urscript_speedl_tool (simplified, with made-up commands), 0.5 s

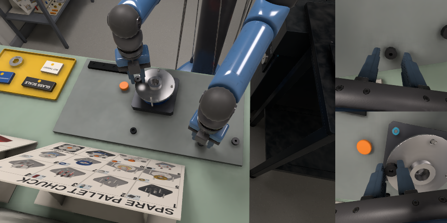R -108 557 415, 0 100 0, 98 0 17, 24. L 102 610 217, 0 100 0, 85 0 -53, 41. Base. Camera 659, -1 89 46, 100 1 0

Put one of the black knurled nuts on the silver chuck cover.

right: speedl(in_tool([0.001, 0.000, 0.000, 0.00, 0.00, 0.10]), a=5)
right: rq_move(150)
left: speedl(in_tool([0.000, 0.000, 0.000, 0.00, 0.00, 0.00]), a=5)
left: rq_move(143)
set_base([0.000, 0.000, 0.000])
